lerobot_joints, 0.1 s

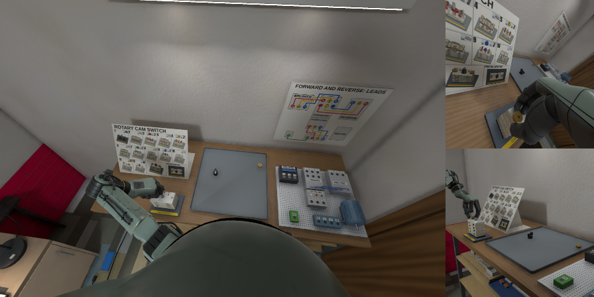R joints -67 27 67 -34 -111 112, 393 430 110, 0 0 -100, 60 -80 0, 28, tips 19 32 148, 31 80 149, 8 80 149, -13 49 74. Torso joints 843. Base. Camera 103 16 952, 60 13 -79, 21 -98 0
{"j1.pos": -66.7, "j2.pos": 27.1, "j3.pos": 67.4, "j4.pos": -34.4, "j5.pos": -111.1, "j6.pos": 111.7, "grip.pos": 25, "thumb_x.pos": 19.0, "thumb_y.pos": 32.5, "thumb_z.pos": 148.2, "index_x.pos": 31.0, "index_y.pos": 79.7, "index_z.pos": 149.3, "middle_x.pos": 8.3, "middle_y.pos": 80.2, "middle_z.pos": 149.5, "ring_x.pos": -13.4, "ring_y.pos": 49.1, "ring_z.pos": 73.9, "t1.pos": 843.0, "forward.pos": 0.0, "left.pos": 0.0, "turn_left.pos": 0.0}

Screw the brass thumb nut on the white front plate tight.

{"j1.pos": -67.2, "j2.pos": 24.9, "j3.pos": 71.1, "j4.pos": -35.8, "j5.pos": -109.0, "j6.pos": 106.0, "grip.pos": 26, "thumb_x.pos": 19.2, "thumb_y.pos": 32.4, "thumb_z.pos": 148.4, "index_x.pos": 31.0, "index_y.pos": 80.7, "index_z.pos": 150.3, "middle_x.pos": 8.2, "middle_y.pos": 79.8, "middle_z.pos": 149.6, "ring_x.pos": -13.4, "ring_y.pos": 48.2, "ring_z.pos": 78.8, "t1.pos": 843.0, "forward.pos": 0.0, "left.pos": 0.0, "turn_left.pos": 0.0}
